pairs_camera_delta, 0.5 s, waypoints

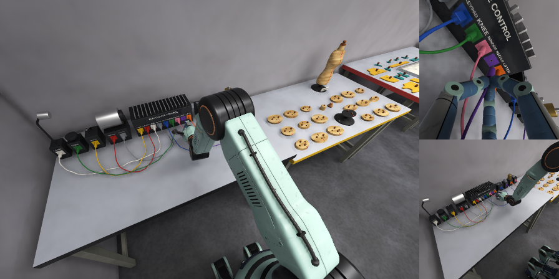R -123 -75 898, -31 -49 81, 77 -63 -9, 3, tips 0 -8 147, 7 4 147, -10 6 148. Base. Camera 681, 0 -67 -75

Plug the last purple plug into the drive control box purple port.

position x=-10 y=-11 z=+17 rotation rx=+0.2 ry=+0.1 rz=-0.1 grip=-3 thumb thumb_x=+0 thumb_y=+0 thumb_z=+0 index index_x=-1 index_y=+0 index_z=+0 middle middle_x=+3 middle_y=-2 middle_z=-2
